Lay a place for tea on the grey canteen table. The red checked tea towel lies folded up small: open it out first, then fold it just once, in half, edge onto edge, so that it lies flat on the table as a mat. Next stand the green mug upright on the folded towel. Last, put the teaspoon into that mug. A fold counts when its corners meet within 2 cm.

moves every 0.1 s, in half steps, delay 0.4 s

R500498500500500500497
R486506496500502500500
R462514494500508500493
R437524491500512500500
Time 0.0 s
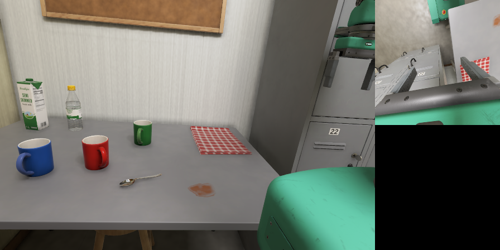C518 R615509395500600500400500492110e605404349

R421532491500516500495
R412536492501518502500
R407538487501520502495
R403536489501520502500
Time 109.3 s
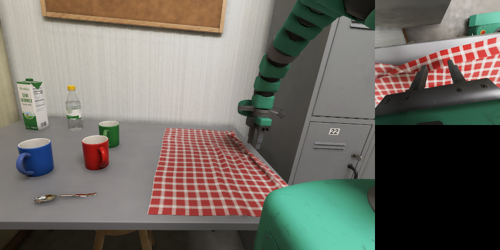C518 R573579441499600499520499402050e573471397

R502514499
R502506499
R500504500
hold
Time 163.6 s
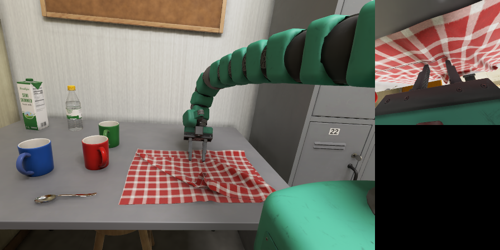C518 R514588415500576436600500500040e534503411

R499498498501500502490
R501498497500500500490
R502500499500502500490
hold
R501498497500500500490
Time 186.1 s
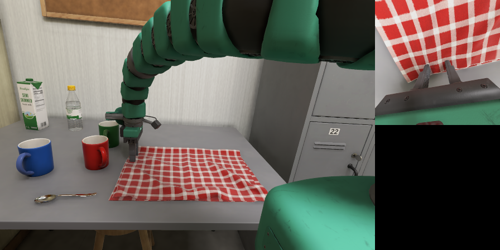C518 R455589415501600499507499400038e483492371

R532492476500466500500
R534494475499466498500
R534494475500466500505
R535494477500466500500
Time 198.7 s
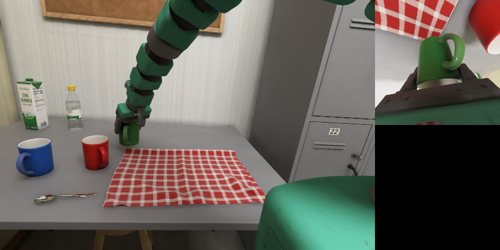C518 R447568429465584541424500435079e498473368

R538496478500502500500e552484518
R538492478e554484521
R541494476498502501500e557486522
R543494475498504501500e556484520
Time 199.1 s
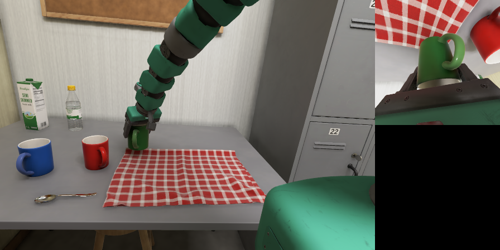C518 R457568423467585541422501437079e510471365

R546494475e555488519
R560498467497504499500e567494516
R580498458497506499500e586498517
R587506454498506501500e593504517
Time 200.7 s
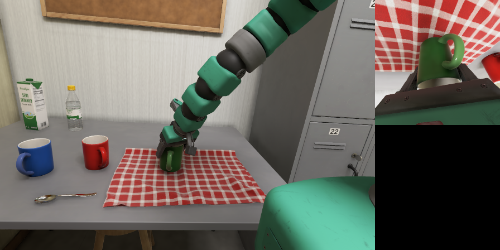C518 R489576405470585544418500443079e548474373

R500504500e487500505
R501506497e489504504
R501506497e490506503
R502506499e491502505
R500496500e506500499
hold
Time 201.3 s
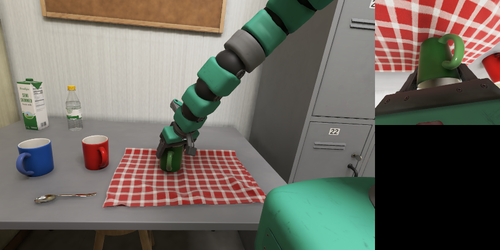C518 R489577405470585544418500443079e547473374

hold
hold
hold
hold
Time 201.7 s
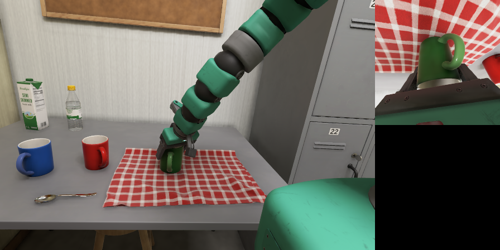C518 R489578405470585544418500443079e546473374

R501496497
R501500497500500500531e492500502
hold
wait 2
R499490498
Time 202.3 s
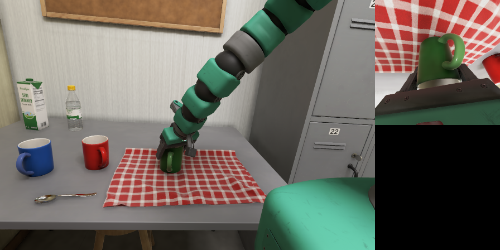C518 R489578405470585544418500443079e547474374

R501470497
R501444495
R500422488
R494414482500498500492
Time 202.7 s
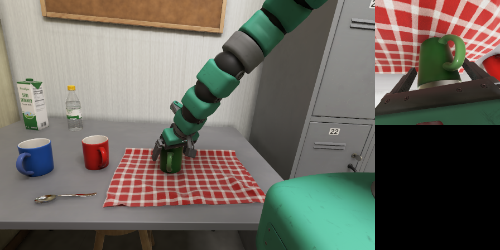C518 R489578405470585544418500443110e546473374

R479434473500486500500e473422478
R465464467500472500484e468448484
R455484464500464500500e473476490
R452488458501462502491e477486493
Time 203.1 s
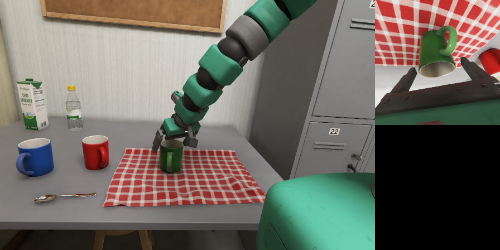C518 R490568404470585544418500443110e547464373

R448494454501464502500e479498496
R448496454501464502492e485506497
R446498455499464503500
R447500457501464502492
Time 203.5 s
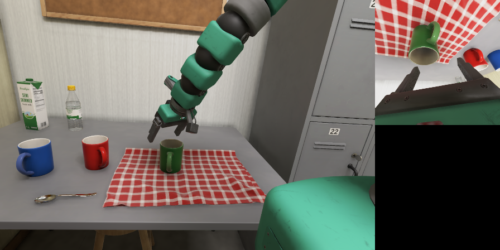C518 R483559397463585538429500430094e542452370

R446506455501464502500
R446510455501464502494
R447516457499464503500
R446520455499464505494
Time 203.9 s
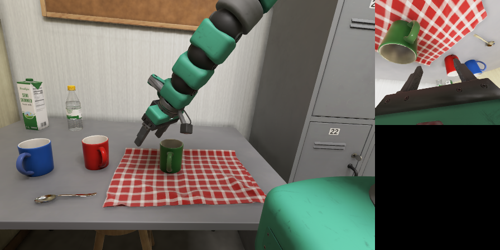C518 R472558388454584527449500414077e537452369

R447524457500464507500
R446528455500464507494
R447530457500464504500
R446534460500464504494e451540496
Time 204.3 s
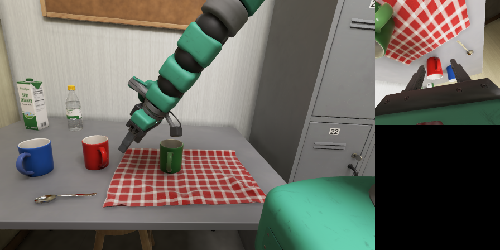C518 R460561379447584514474500403063e529454368

R447536457501466506500
R446536460500466507495e430536492
R451534459499468505500
R453530467500470504500
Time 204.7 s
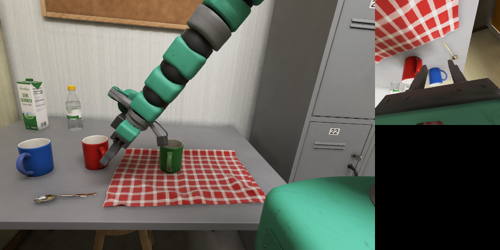C518 R449566370442582499500499400051e522462368

R472514479502482503500
R492506491499494503500
hold
hold
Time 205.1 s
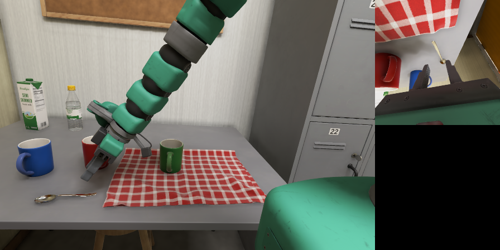C518 R438575361442580484525499403040e507470366

R501522502
R501544502
R502550503
R504538502
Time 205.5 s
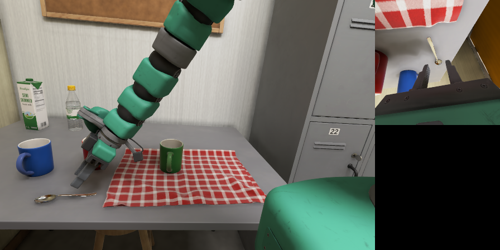C518 R434577358442579479533500406040e503472365

R503522501
R501506497
hold
hold
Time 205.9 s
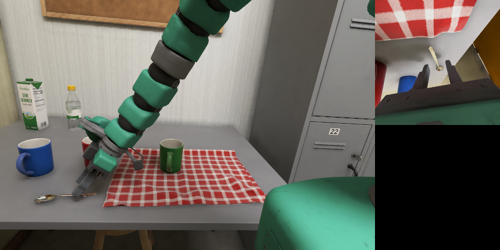C518 R434584359442579479533500406040e502479365

hold
hold
R500500500
R499504498
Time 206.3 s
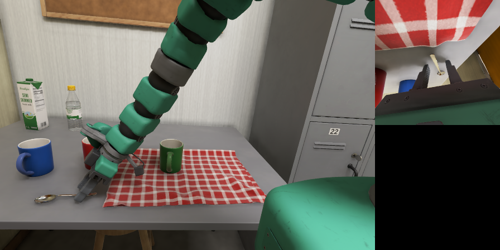C518 R434587359442579480533500406040e501482365

R501508497
R501510497
R500498500
hold
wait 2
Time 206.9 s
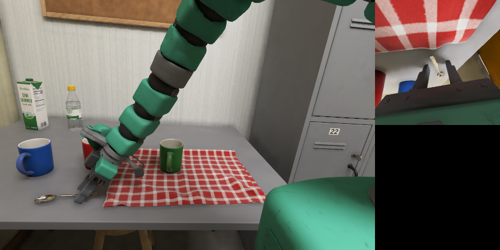C518 R434589359442579479533500406040e501483365

hold
hold
R499496498500500500476
R499496498500498500460
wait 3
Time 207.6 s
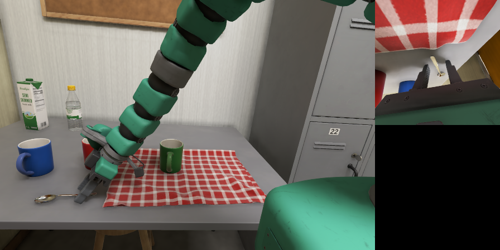C518 R434589359442579480533500406040e501483365

hold
hold
hold
hold
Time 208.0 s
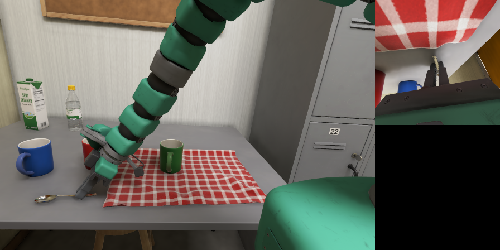C518 R434588359442579479534500406007e501483365

R500470500
R503442501502500499500
R514420508504498495500
R526418520507496491500
R540426532510492485500
R548442539511490480500
R553446548515490478500e494424482
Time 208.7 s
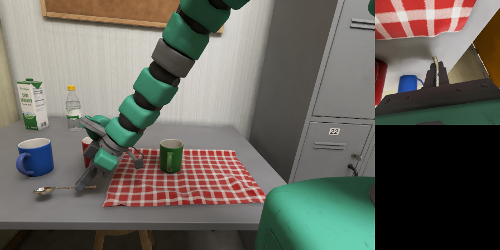C518 R435581358443579480534501406007e502477365

R559446549516490476500e497428476
R560442551515490475500
R565438555516488472500
R568436557518486471500
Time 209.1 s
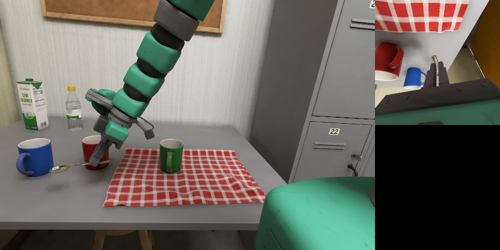C518 R443566366453587484539504408007e502457365

R573442557520486470500
R573446557520488470500
R570454556520488470500
R563464551518488471500e488496468
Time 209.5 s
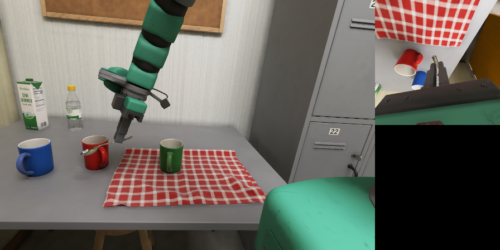C518 R457553377470595492548507412007e502442359

R559472549518488471500e485512462
R560478546520486470500
R556482544520486470500
R556484544521488472500
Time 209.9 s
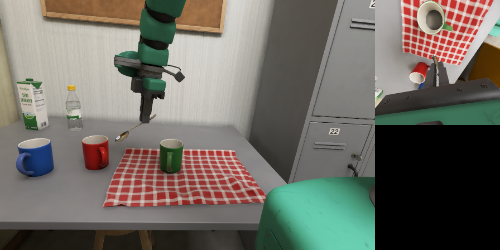C518 R472543389491599504557508419007e501434351

R559488544519488473500
R558488543519486473500
R552486541517488474500
R543486533515490478500
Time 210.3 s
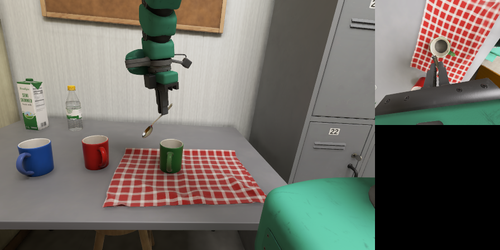C518 R484539399511598518567506426007e499437345

R525492518509494488500
R509496504504498495500
hold
hold
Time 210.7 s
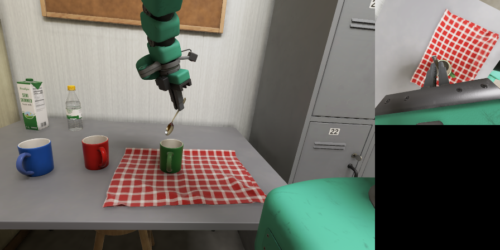C518 R496537408527591532574501433007e498441342

R497520499
R497542499
R497554499e490530518
R495556496498500501500e490530522
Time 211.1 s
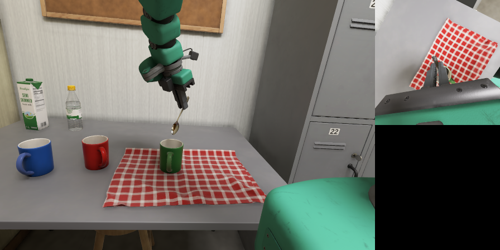C518 R498536410530589535575500434007e498443340

R493554495e491534517
R494548494e493534509
R493546492e494532506
R494546494e491530512
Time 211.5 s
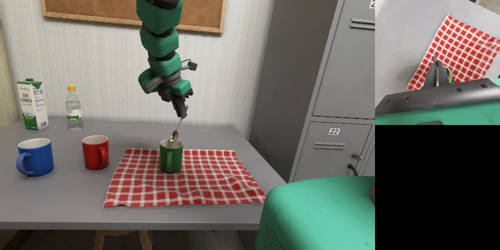C518 R497546410530589534575500434007e497448343

R495540496e493524511
R494532494e494520506
R497518495
hold
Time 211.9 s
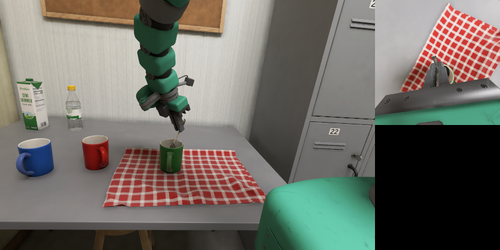C518 R496557408530589534575500434007e495456346

hold
R500496500
hold
R500500500
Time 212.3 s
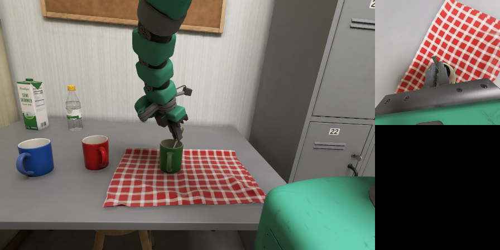C518 R495563408530589534575500434007e494460347

R500504500
R502506499500498500500
R502506499
R500506500
R500506500
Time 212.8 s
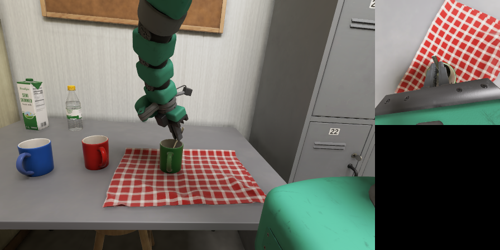C518 R495563408530589534575500434007e494460348

R500506500
R500504500
R500502500
R502496499
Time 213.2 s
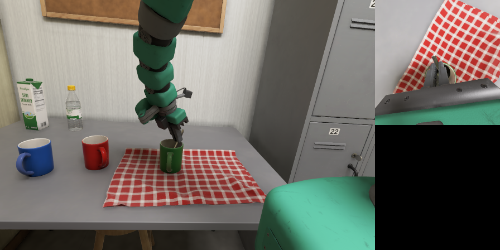C518 R495565408530589534576500435007e494462348

hold
hold
R499498498
hold
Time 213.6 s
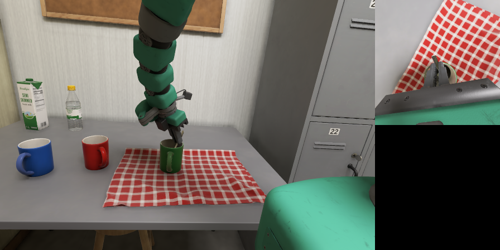C518 R495566408530589534576500435007e494463348

hold
R500498500502500499514
hold
R502498499500500500500
R502498499
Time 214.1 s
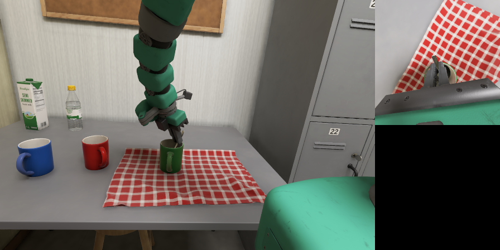C518 R495566408530589534576500435007e494463348

hold
hold
R498490497
R492470491
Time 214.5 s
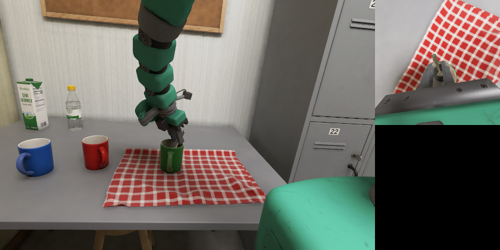C518 R496566408530589534576500434021e494463348

R483448480500500500507
R477430465498500501500
R471426450497498502535
R465430437493494504500
R462438427491492505534
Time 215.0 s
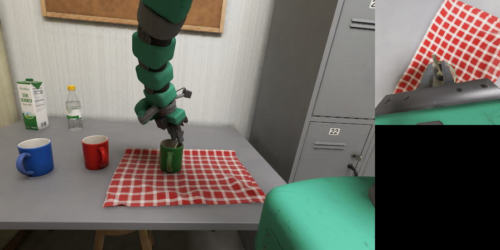C518 R495564407530589534576500435021e493461346

R460440424492492507500
R462444427492494507521
R471454436491496505500
R481466456492496502500
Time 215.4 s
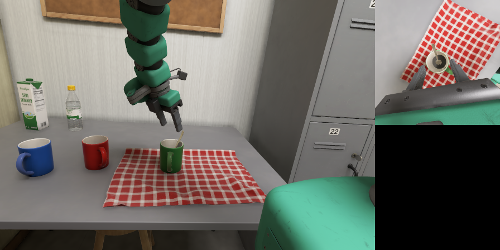C518 R489549397527590533577500436060e491449334

R490484478
hold
R500500500
hold
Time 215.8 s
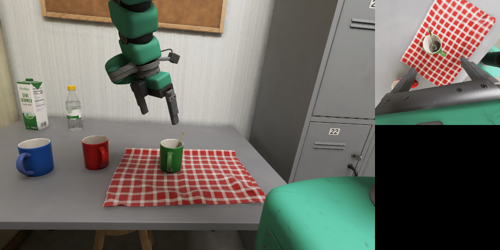C518 R481538382520593530580501441110e490438321

hold
hold
hold
hold
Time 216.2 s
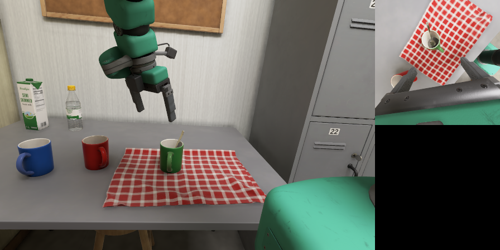C518 R480536380520594528581500442110e490437319

hold
hold
hold
hold
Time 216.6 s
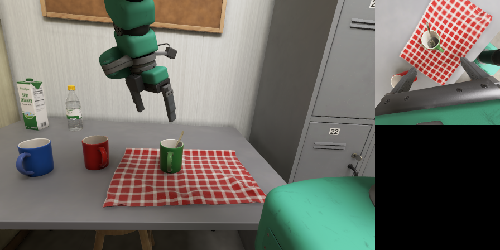C518 R480536380520594528581500441110e490437319

hold
hold
hold
hold
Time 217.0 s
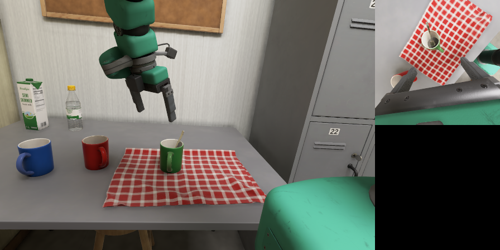C518 R480536380520594528581500441110e490437319

done
